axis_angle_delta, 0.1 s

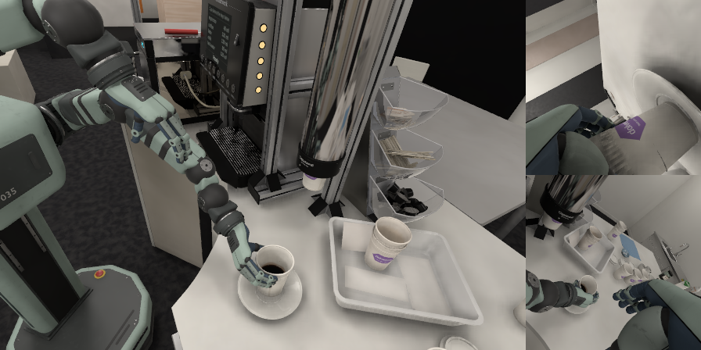R 517 23 345, 0 0 -100, 100 0 0, 81, tips 13 -10 103, 18 89 104, 3 89 105, -11 90 102. L 741 29 84, 90 13 -42, -16 99 -2, 63, tips 12 3 104, 17 -73 105, 3 -74 105, -11 -74 102. Camera 785 -320 622, -18 76 -63, 95 30 9

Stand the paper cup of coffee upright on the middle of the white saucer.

right position: 0.0 0.0 0.0; rotation: 0.28 -0.95 0.11 0.1
left position: -0.1 -0.1 0.0; rotation: -0.03 1.00 0.00 0.6; gripper: 6.6; thumb: 0.0 0.1 0.0; index: 0.0 -0.2 0.0; middle: 0.0 -0.1 0.0; ring: 0.0 -0.2 0.0
